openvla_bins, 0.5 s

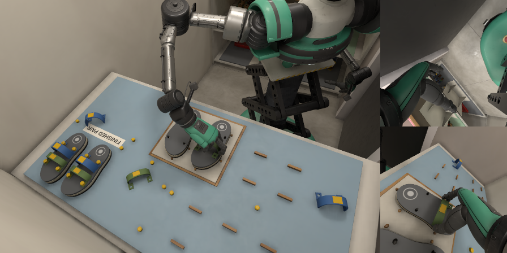R 63 63 793, 10 57 82, 88 34 -34, 75, tips 15 4 125, 24 95 127, 6 93 125, -10 43 56, -22 42 50. L 756 -213 1214, -30 -20 93, -88 -33 -35, 96, tips 15 12 123, 21 -106 124, 4 -106 125, -13 -107 122, -28 -104 102. Base. Camera 1596, -10 -57 -81

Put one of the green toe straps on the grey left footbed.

126 125 123 163 143 113 161 128 128 128 128 128 128 128 128 128 128 128 128 128 128 128 128 128 128 128 128 128 255 128 128 128 128 128 128 128 128 128 128 128 128 128 128 128 128 128 128
